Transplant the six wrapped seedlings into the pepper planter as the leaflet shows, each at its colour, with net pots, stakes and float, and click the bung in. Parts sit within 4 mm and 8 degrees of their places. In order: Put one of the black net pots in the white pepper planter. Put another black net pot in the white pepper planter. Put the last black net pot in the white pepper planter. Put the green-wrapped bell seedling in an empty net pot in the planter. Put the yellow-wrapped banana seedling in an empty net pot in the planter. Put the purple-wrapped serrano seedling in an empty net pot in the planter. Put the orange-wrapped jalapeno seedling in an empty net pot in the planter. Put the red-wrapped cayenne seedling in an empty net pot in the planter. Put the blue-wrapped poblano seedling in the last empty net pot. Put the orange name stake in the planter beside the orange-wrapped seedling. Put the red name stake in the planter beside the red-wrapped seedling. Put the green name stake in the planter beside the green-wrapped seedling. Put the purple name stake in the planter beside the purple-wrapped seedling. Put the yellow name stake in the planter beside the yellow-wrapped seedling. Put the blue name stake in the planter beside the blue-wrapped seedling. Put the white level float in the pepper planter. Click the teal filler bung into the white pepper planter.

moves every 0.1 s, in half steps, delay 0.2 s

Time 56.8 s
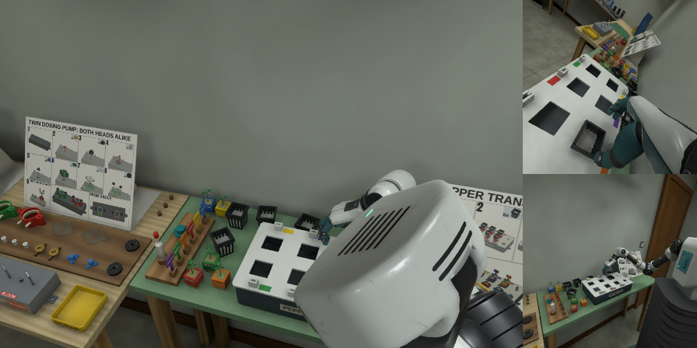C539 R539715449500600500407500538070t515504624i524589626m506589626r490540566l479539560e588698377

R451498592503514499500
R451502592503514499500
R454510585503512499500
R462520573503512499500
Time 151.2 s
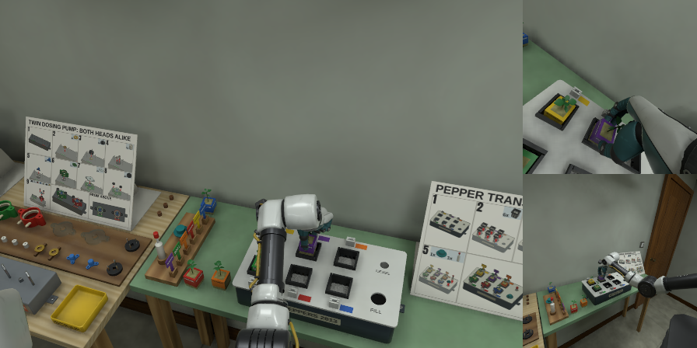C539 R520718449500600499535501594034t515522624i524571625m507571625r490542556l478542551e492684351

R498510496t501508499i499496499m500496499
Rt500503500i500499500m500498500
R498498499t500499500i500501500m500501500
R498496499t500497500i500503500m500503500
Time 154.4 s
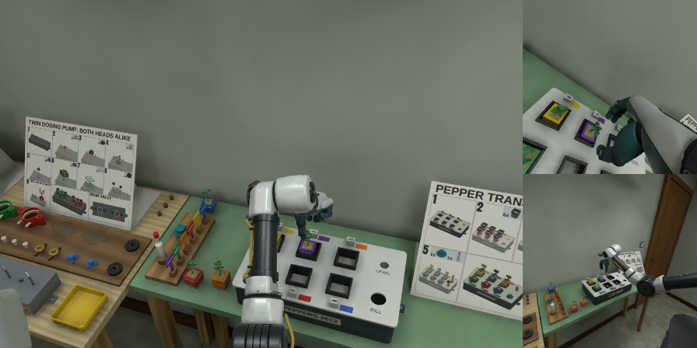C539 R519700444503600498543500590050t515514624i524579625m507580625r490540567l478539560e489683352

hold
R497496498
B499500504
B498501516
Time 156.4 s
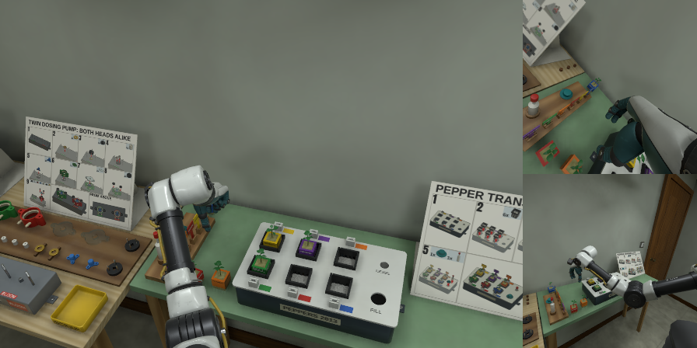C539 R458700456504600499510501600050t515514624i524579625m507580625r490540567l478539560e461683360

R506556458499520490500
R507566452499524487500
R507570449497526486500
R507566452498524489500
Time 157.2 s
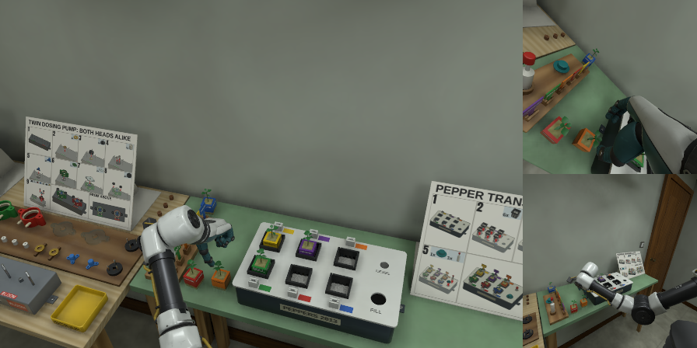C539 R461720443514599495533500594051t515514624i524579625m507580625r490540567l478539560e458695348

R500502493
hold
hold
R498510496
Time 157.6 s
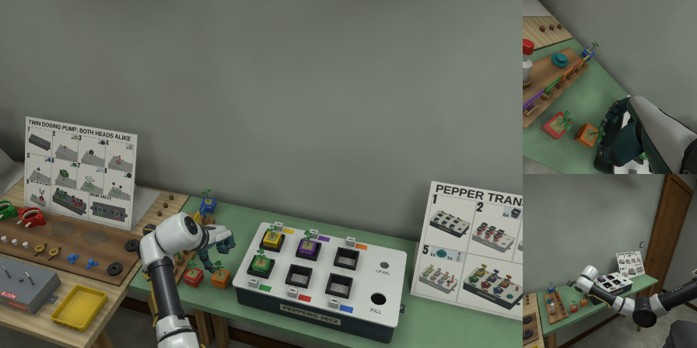C539 R461722441516599494536500593051t515514624i524579625m507580625r490540567l478539560e457697346

R496524495500498500500
R496546495
R498556496500498500500
R499554497
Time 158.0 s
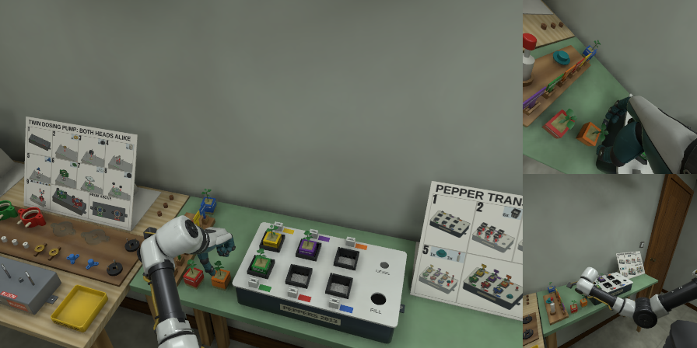C539 R461727441516599494535500593051t515514624i524579625m507580625r490540567l478539560e458698344

R499540497
R499528497
R498520496
R498510499
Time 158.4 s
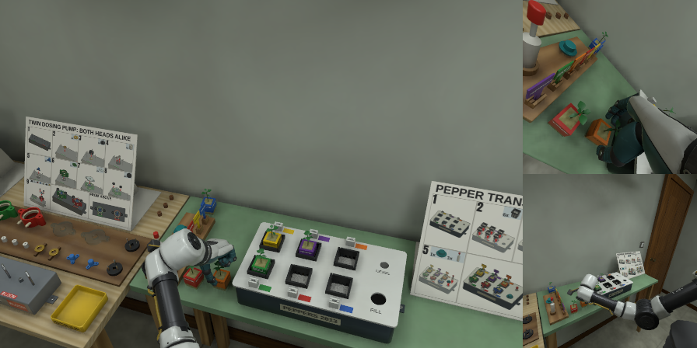C539 R461737441516598494535500594051t515514624i524579625m507580625r490540567l478539560e458699343

R498504499
hold
hold
Rt500506500i500494500m500494500
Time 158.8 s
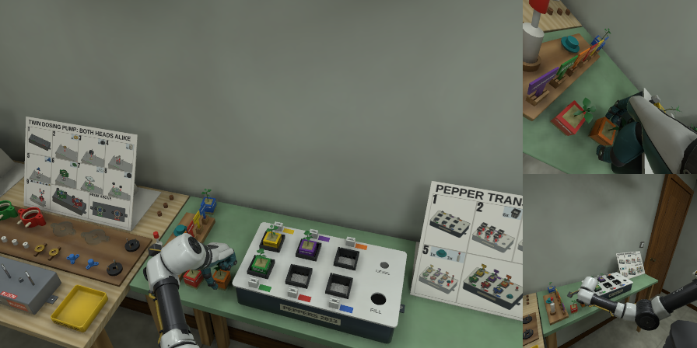C539 R461739441516599494535500594051t515514624i524579625m507580625r490540567l478539560e458700342

Rt500512500i500488500m500488500
Rt500512500i500488500m500488500
Rt500507500i500496500m500496500
Rt500503499i500500499m499500499r500500499l501500499
Rt501508498i499499499m499498498r500500497l501500497
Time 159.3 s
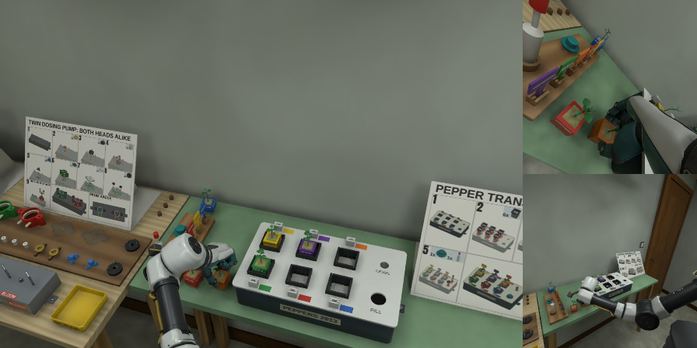C539 R461739441516599494535500594035t515521625i524570626m507571626r490540567l478539560e458700342

Rt501510498i499496499m500496498
Rt501509498m500495498r500500497l501500497
Rt501510498i500493499m500493498r500500497l501500497
Rr500500497
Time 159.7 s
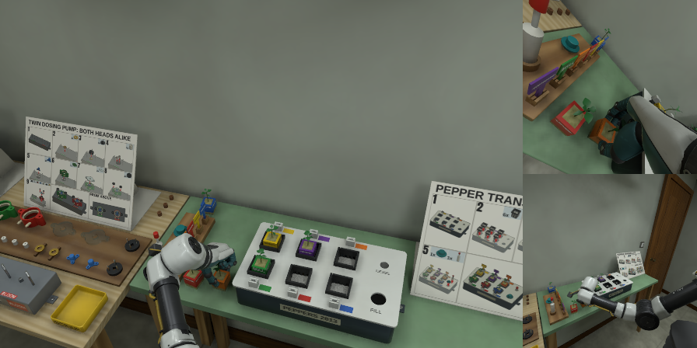C539 R461739441516599494535500594034t515523624i523572625m506572625r490540564l479539557e458700342

Rt500511498r500500497l500500498
Ri499494499m500494499r500501497l500500498
R499488497
R499474497r500501497l500501498
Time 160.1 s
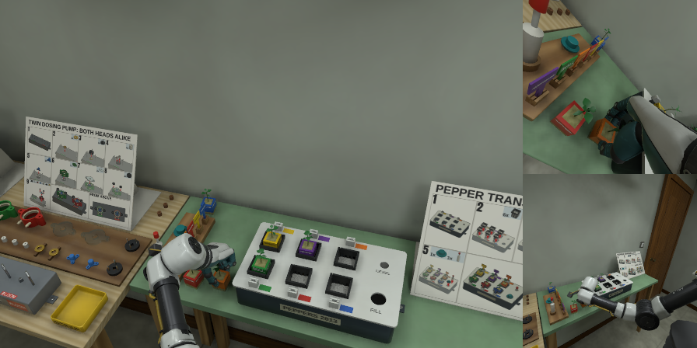C539 R461739441516599494535500594034t515522624i524571625m506571625r490540560l479539554e458700342

R499452497
R502430497
R508408498r500501499l500501499
R518392498
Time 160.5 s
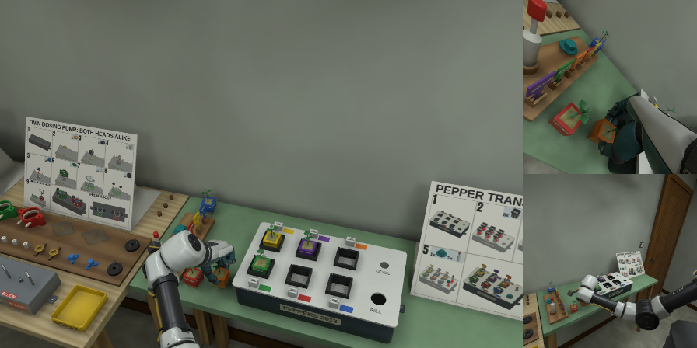C539 R461733441516599494535500594034t515522624i524571625m507571625r490541557l479540552e458699343

R530384498
R545386496498498499500r499501499
R563396498
R580408498
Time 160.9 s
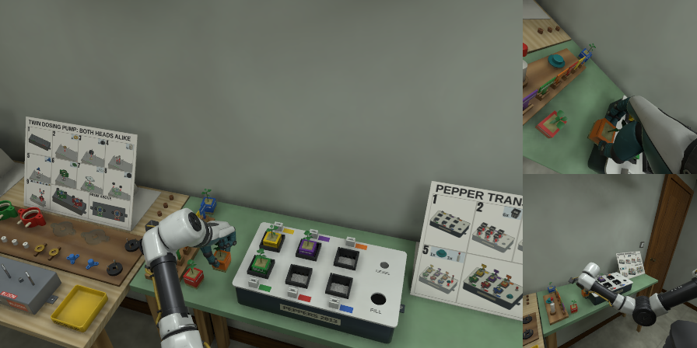C539 R464716441516599494535500594034t515522624i524571625m507571625r490542557l478541551e459696347

R595424498
R605442497
R612458497
R618472496
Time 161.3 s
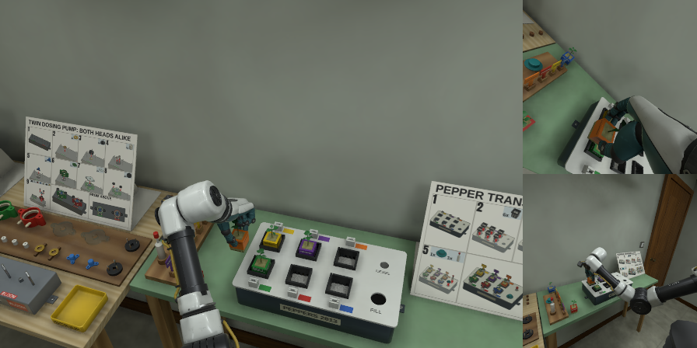C539 R479699441516598494534500594034t515522624i524571625m507571625r490542556l478541551e469692353

R618484496
R619492497
R619500497
R619504497
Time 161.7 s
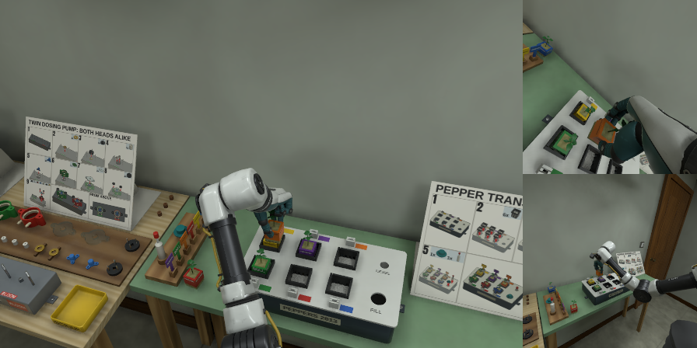C539 R504694441516598493534501594034t515522624i524571625m507571625r490542556l478541551e494689354

R616512495
R618520496503500499500
R606534495
R583544497
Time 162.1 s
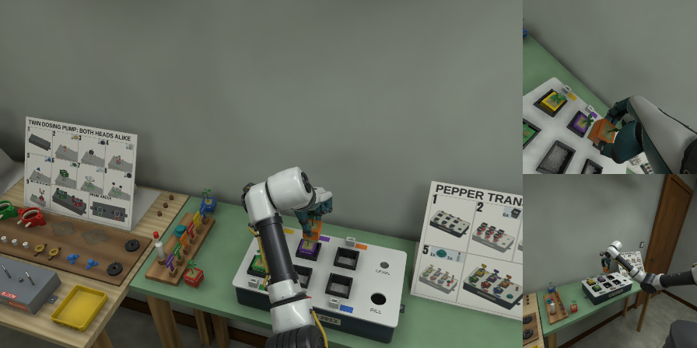C539 R527696441516598493534501594034t515522624i524571625m507571625r490542556l478541551e513684349

R557548497
R533544498
R514534497
R504524498
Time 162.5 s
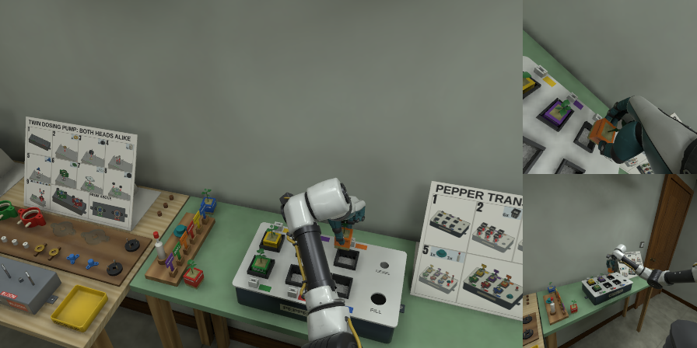C539 R542705441516598494534500594034t515522624i524571625m507571625r490542556l478541551e521683344

R498510499
hold
hold
R498496496
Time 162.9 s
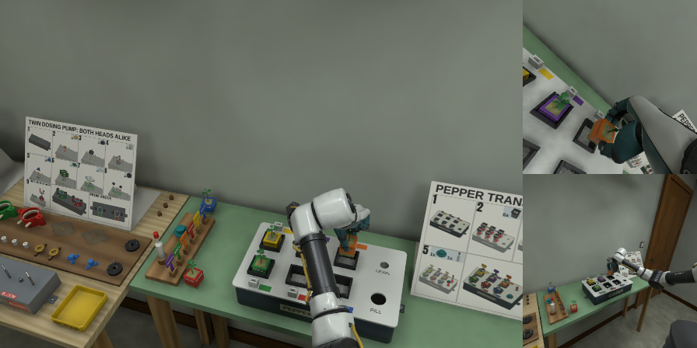C539 R544709441516598494534500594034t515522624i524571625m507571625r490542556l478541551e521684343

hold
hold
R499496497500498500500
hold
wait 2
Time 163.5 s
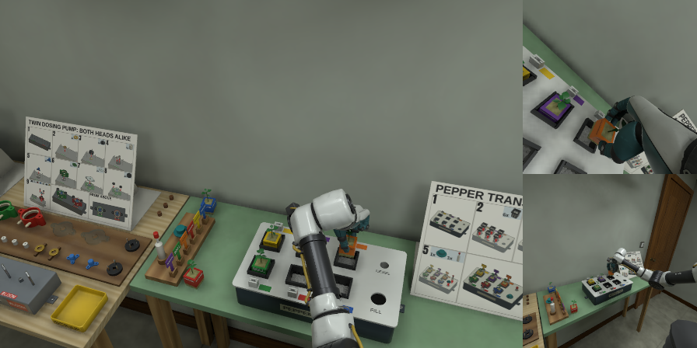C539 R544709441516598494533500594034t515522624i524571625m507571625r490542556l478541551e521684343

R497494498
hold
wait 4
R497510498500502500500
R496524499
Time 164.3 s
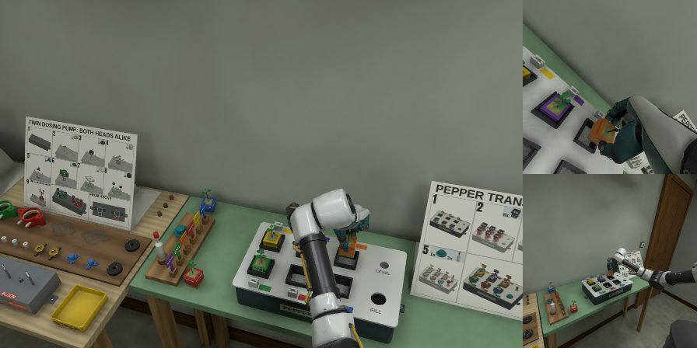C539 R543709441516598494533500594034t515522624i524571625m507571625r490542556l478541551e522684343

R496538499
R498540499
R499536497
R498524496
